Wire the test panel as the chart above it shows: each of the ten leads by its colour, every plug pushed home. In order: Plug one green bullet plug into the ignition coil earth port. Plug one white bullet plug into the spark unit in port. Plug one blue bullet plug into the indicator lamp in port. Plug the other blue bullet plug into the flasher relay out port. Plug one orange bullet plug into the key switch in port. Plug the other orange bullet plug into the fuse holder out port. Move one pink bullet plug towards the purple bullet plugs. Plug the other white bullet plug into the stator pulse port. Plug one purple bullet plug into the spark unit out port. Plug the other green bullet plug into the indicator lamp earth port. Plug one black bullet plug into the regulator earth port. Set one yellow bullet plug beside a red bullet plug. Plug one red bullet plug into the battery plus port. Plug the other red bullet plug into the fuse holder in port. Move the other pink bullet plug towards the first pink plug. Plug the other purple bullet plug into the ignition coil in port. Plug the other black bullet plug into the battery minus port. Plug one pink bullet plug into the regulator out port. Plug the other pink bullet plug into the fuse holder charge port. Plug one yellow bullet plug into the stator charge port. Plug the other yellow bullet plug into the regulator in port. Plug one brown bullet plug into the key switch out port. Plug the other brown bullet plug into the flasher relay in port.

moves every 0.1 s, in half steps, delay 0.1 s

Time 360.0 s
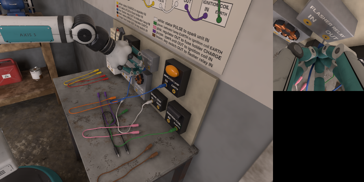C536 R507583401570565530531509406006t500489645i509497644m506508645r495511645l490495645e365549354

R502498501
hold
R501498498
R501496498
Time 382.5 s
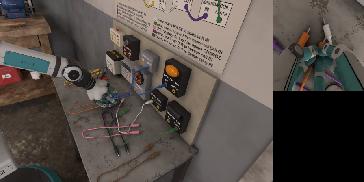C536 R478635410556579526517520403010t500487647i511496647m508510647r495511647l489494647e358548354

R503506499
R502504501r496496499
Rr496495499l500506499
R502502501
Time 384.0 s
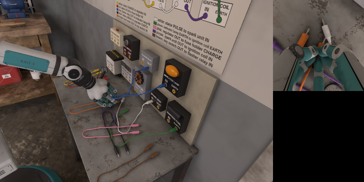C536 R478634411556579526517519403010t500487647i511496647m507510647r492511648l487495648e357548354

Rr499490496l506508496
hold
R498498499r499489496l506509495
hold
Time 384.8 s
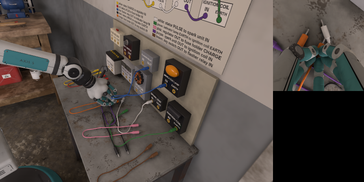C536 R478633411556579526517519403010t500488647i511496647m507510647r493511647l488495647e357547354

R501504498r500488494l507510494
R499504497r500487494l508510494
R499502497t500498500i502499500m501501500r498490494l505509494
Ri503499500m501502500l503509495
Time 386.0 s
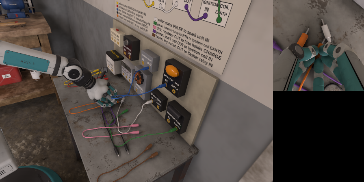C536 R478634410556579526517519403010t500488647i513496647m507511647r492512647l486495647e357548354

Rt500501500r501497500
Rt500501500m499499500r501496499l504503499
Rr502495498
Rl504504498
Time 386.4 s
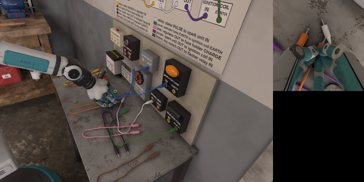C536 R478634410556579526517519403010t500488647i512496647m507510647r493512648l487495648e357548354

Ri499500499r501495498l504504498
hold
Rr501494497l505504497
Rt500498499i501500499m501501499r500496497l502504497
Rt500495499i504499499m503504499r497499497l498503497
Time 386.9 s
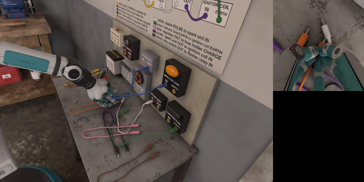C536 R478634410556579526517519403009t500488647i512496647m507510647r493511648l488495648e357548354

Ri504499500r496500498l497503498
Ri504499500r496500498l497503498
Rr496500499l497502499
hold
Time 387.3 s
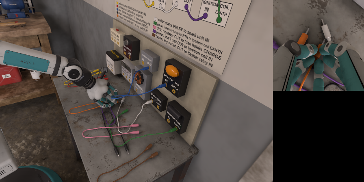C536 R478634410556579526517519403017t500483646i516495646m510513646r491513646l485496646e357548354

hold
Rr499499500
R498500499t500502500i498500500m499498500r499502501l500500501
R498502499t500504500i496501500m497497500r499503501l503500501
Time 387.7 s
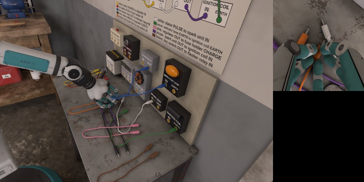C536 R478634410556579526517519403019t500483646i517495646m510514646r489514645l483496645e357548354

R499502497t500504500i496501500m497497500
R499502497t500504500i495502500m497496500r499502501l504500500
R501502498i497501500l504501500
Rt500502499i497501498m498497498r501499500l503501498
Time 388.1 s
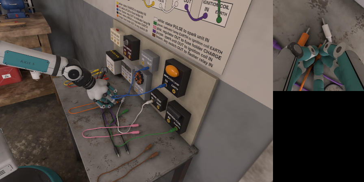C536 R478634410556579526517519403013t500487646i513496647m508511647r490514645l486496646e357548354

Rt500505497i492503495m495493495r504494498l508503496
Rt500506497i491503495m495492495r504493497l509503495
Rt500504498i493502497m497495497r502495498l506502497
Ri494502497
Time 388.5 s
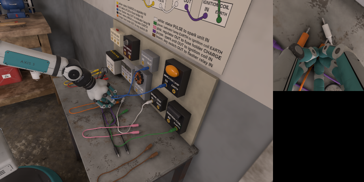C536 R478634410555579525517519403007t500490645i510497645m505508645r492513645l489496645e357548354

hold
hold
R498498499
hold
R500496500
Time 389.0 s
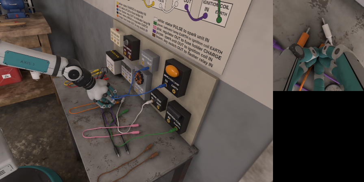C536 R478634410556579525517519403007t500490645i510497646m505508645r492513645l489496645e357548354

hold
R500496500
R500494500
R501492498t500504498m498495497l506502497
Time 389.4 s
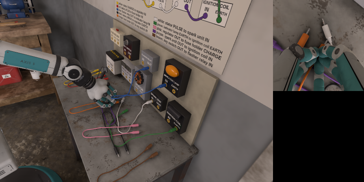C536 R478634411555579525517519403007t500490645i510497646m504508645r492513645l489496645e357548354

R501492498t500505497i492502495m497494496r503494497l507503496
R499492497t500506497i491503494m496493495r504493496l508503495
R498492499t500504498i494502496m498495497r502496498l506502497
Rt500504498i493502496m497494497r503495497l507502496
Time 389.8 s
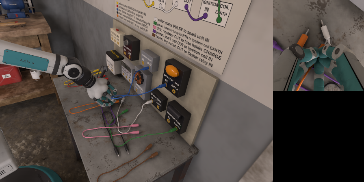C536 R478632411556579526517519403006t500490645i510497645m504508645r492512645l490496645e357547354

R501496498t500505497i491503495m496493496r503494496l508503495
Rt500506497i490503495m496492495r504493496l509503495
Rt500507496i490503494m496492494r504492495l509503494
R498498499t500498501i501500501m503502502r498501502l499500501
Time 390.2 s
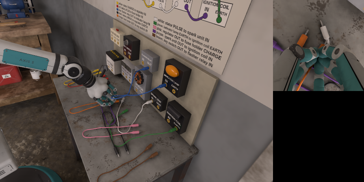C536 R478632411556579526517519403006t500490645i510497645m504507645r492512645l490496645e357547353

R497488501498498499500r500499502
R499474504498496499500t500499501r500498502l500500501
R497458509499496497500i499500500r502496501
R495446515498494495500t500503499i495501498m498496498r502497498l504501498
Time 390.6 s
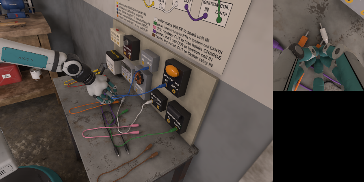C536 R478628411555579526519518403010t500488647i512496647m506510647r491512647l488496647e356547353

R494444523498494495500t500501500i499500499m500499500r502498499l501500500
R494448530498494495500
R492450533498492495500
R492448535498492495500i499500500
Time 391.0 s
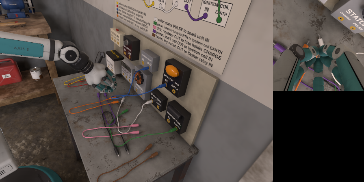C536 R476617417557577527524515404008t500488647i512496647m506509647r492511647l488496647e353547352

R492446535498494495500
R492448533499494496500
R495448532499492496500
R495448532498492495500
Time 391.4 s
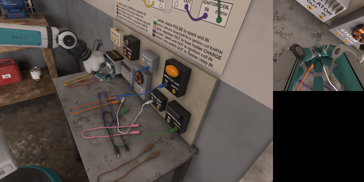C536 R475605425559576528529513405008t500488647i512496647m507509647r492510647l488496647e353547353

R495448530498494495500
R497448531498494495500
R499448533498492495500
R498450535498492495500
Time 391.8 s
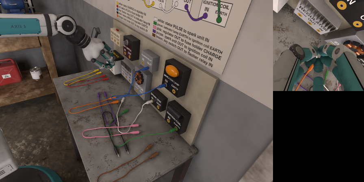C536 R474594433560574530535509407008t500488647i512496647m507509647r492510647l488496647e354547354

R507462534499494496500
R515474529
R520488522501498498500
R519494513
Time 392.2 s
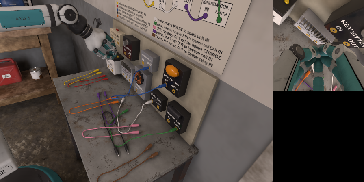C536 R476587440561573531538508408008t500488647i512496647m507509647r492510647l488496647e358548357

R511498504
R503498499
hold
hold
R492504487500502500500t500499499i500500499m501501499r500500499l500500499
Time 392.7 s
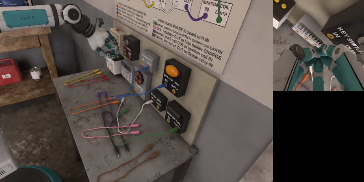C536 R478587442561573532539508408008t500488647i512496647m507509647r492510647l488496647e360548359

R486510474501504503500
R484516462503506503500t500496500i503499500m503504500r498503500l497499500
R486526457503508503500t500498500i501500500m501502500r500501500l499500500
R493536455502508505500t500496500i504499499m503504500r498503500l496499500
